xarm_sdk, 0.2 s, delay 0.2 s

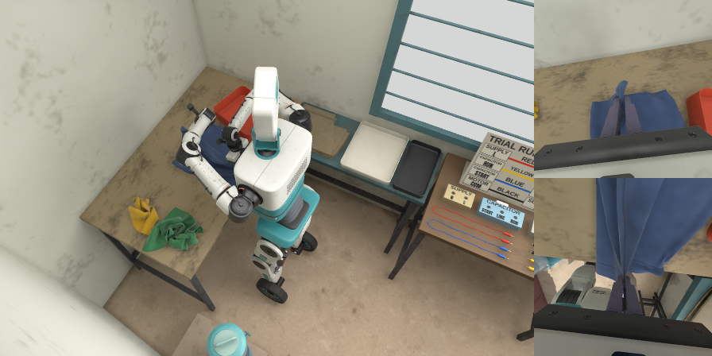R 256 -80 909, -24 -1 -97, 3 -100 0, 4. L 609 -96 970, 59 1 -81, 3 -100 1, 10. Base. Camera -449 752 2596, 30 -42 -85, -85 -52 -4
right.set_servo_cartesian([256.1, -80.0, 909.2, 179.8, 14.2, 1.8])
right.set_gripper_position(27)
left.set_servo_cartesian([609.2, -95.9, 969.7, 179.6, -36.1, 2.0])
left.set_gripper_position(67)
base.move(0.0, 0.0, 0.0)

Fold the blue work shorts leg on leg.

right.set_servo_cartesian([259.8, -67.3, 909.6, 180.1, 14.3, 4.6])
right.set_gripper_position(0)
left.set_servo_cartesian([613.7, -64.9, 969.4, 180.0, -35.9, 4.7])
left.set_gripper_position(38)
base.move(0.0, 0.0, -3.2)
